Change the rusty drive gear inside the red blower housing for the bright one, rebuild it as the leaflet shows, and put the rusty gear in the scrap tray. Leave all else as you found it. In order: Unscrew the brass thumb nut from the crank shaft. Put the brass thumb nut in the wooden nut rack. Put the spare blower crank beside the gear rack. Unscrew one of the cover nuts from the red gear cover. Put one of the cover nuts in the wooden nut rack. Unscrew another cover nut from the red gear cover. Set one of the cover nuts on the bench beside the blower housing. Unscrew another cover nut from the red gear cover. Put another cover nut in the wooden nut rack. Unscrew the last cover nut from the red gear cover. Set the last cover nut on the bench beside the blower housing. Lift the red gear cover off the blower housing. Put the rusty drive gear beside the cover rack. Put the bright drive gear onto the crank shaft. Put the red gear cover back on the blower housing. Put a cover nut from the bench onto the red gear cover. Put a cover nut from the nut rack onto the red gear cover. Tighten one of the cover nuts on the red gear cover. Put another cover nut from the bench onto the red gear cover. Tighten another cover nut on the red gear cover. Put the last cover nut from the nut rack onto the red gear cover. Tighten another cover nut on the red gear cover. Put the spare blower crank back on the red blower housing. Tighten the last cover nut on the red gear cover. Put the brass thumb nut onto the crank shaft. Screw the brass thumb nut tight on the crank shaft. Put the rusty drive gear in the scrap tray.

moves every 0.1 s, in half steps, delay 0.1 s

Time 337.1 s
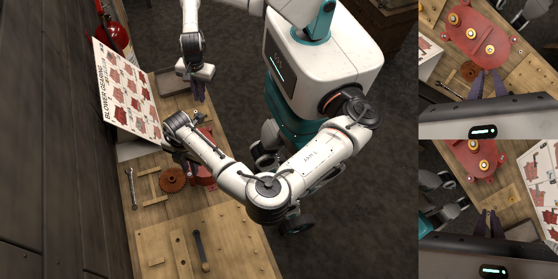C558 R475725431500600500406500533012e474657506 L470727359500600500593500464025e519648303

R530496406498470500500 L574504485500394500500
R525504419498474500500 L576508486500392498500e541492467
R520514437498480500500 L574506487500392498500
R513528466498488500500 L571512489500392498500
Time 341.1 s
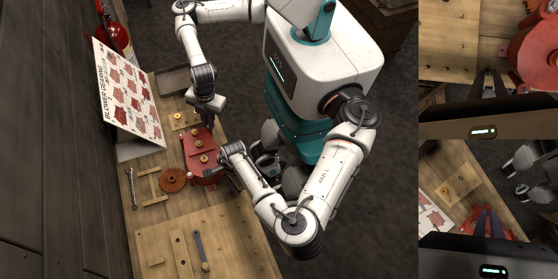C558 R482732407500600500584500446012e466666480 L503754353500600500447500585025e533659290

R502502500500616500500
R502502500500616500500
R502502500500616500500
R502502500500616500500
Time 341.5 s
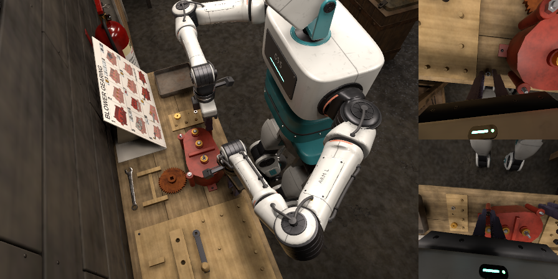C558 R482732407499600500512500401012e467668480 L503754353500600500447500585025e533659290

R502502500500616500500
R502502500498616500500
R502502500498606500500e502506500
R502502500500566500500
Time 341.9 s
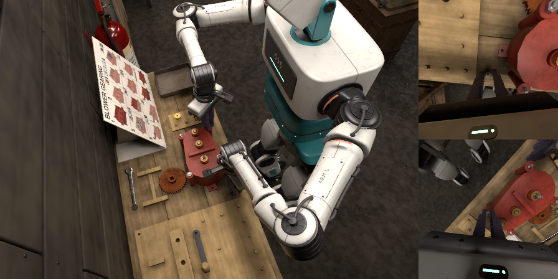C558 R482733407499600500431500428012e467670480 L503754353500600500447500585025e533659290

R502502500500524498500
hold
hold
R502502500500498500514 L500500500500500500475
